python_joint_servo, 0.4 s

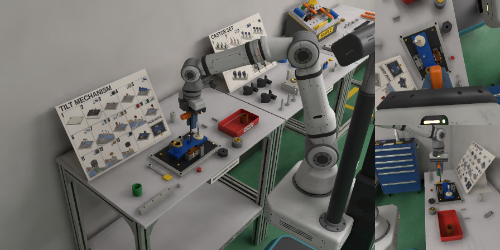R joints -27 12 101 0 67 -45, 487 218 174, 0 0 -100, -95 30 0, 17. Torso joints 404. Camera -320 1263 1081, 51 -64 -57, -78 -62 0
arm.servo_j([-0.473, 0.217, 1.754, -0.002, 1.166, -0.787])
arm.gripper.move(0.017)
torso.move(0.404)

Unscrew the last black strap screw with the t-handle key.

arm.servo_j([-0.462, 0.204, 1.765, -0.005, 1.170, 0.052])
arm.gripper.move(0.000)
